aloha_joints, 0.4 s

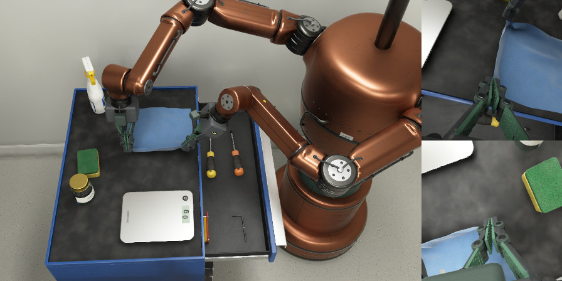R joints 103 76 -99 78 115 -71 -25, 714 -458 153, 15 15 -98, 68 -74 -1, 2. L joints 91 5 -65 88 54 -80 55, 579 -317 152, 38 -38 -84, -71 -71 1, 1. Torso joints 303. Camera 1183 295 1369, -45 -38 -81, -67 74 2
[1.593, 0.084, -1.131, 1.544, 0.943, -1.392, 0.954, 0.01, 1.789, 1.325, -1.720, 1.355, 2.012, -1.231, -0.434, 0.01, 0.303]

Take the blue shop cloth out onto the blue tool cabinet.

[1.555, 0.113, -1.149, 1.543, 0.931, -1.363, 0.922, 0.00, 1.758, 1.269, -1.717, 1.320, 2.005, -1.192, -0.428, 0.00, 0.303]
